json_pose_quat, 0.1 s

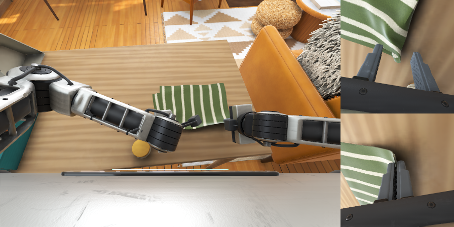R 317 -207 30, 44 5 -90, -89 -10 -44, 2. L 287 20 42, 40 5 -91, -91 -10 -40, 45. Base. Head 0 63. Camera 103 0 521, 45 0 -89, 0 -100 0
{"right": {"position": [0.317, -0.207, 0.030], "rotation": [0.169, -0.726, 0.650, -0.151], "gripper": 0.002}, "left": {"position": [0.287, 0.020, 0.042], "rotation": [0.155, -0.730, 0.651, -0.137], "gripper": 0.045}, "base": [0.000, 0.000, 0.000], "head": [0.000, 1.100]}

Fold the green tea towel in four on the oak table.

{"right": {"rotation": [0.169, -0.725, 0.650, -0.152], "gripper": 0.000}, "left": {"position": [0.288, 0.020, 0.049], "rotation": [0.111, -0.738, 0.659, -0.095]}, "head": [0.002, 1.099]}
